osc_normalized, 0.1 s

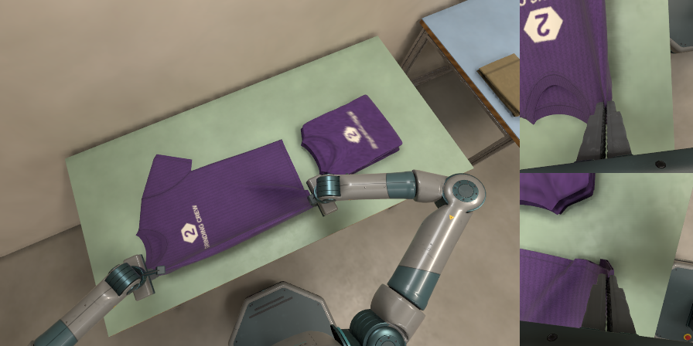R 491 -315 90, 8 -1 -100, -100 -1 -8, 4. L 486 318 90, 9 0 -100, -100 -1 -9, 4. Base. Camera 298 -48 1234, 32 -10 -94, -40 -92 -3

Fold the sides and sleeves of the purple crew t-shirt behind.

[-0.048, -0.001, -0.042, -0.001, -0.009, 0.000, 0.99, -0.047, -0.001, -0.044, 0.000, -0.010, 0.000, 0.99, 0.000, 0.000, 0.000]
